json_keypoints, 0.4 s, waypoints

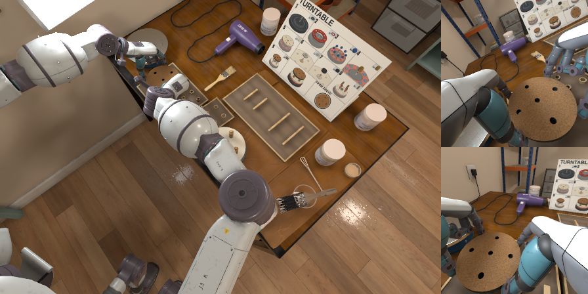R 873 292 815, 15 47 -87, 95 -32 -1, 61, tips 18 2 153, 20 110 155, 9 56 78. L 911 412 816, -4 -13 -99, -95 32 0, 59, tips 20 -3 154, 20 -109 155, 9 -56 79. Base. Camera 481 -184 1695, 29 18 -94, 51 -86 -1
{"right": {"points": [855.5, 236.1, 919.7, 834.9, 305.3, 815.6, 912.0, 279.6, 815.0], "thumb": [17.9, 1.5, 153.5], "index": [20.1, 110.3, 155.4], "middle": [8.9, 56.1, 78.3]}, "left": {"points": [916.2, 427.5, 935.0, 873.4, 424.0, 816.1, 948.5, 399.0, 816.2], "thumb": [19.8, -2.8, 154.3], "index": [20.2, -108.9, 154.9], "middle": [8.9, -55.8, 78.6]}, "base": [0.0, 0.0, 0.000]}

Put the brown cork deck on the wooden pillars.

{"right": {"points": [859.5, 227.2, 959.4, 847.0, 294.7, 855.5, 909.9, 272.9, 855.1], "thumb": [25.9, 10.5, 155.5], "index": [21.1, 105.2, 155.9], "middle": [8.9, 55.4, 78.6]}, "left": {"points": [912.9, 414.8, 974.8, 877.0, 408.4, 856.1, 937.8, 387.3, 856.3], "thumb": [22.3, -7.1, 154.9], "index": [22.6, -100.5, 155.0], "middle": [8.9, -56.1, 78.7]}, "base": [0.1, 0.1, 0.000]}
